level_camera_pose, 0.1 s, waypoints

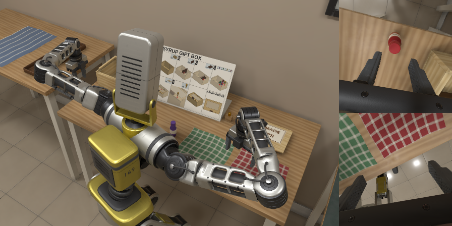R 273 959 814, 0 100 0, 68 0 -73, 110. L -482 1016 1403, 0 100 0, 51 0 86, 49. Base. Camera 1150, 0 67 74, 100 0 0
R568740454500600500568500427110 L380754601500600500551500586049 B500500500

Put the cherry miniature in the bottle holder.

R568740453 L378756600500600500551500586050
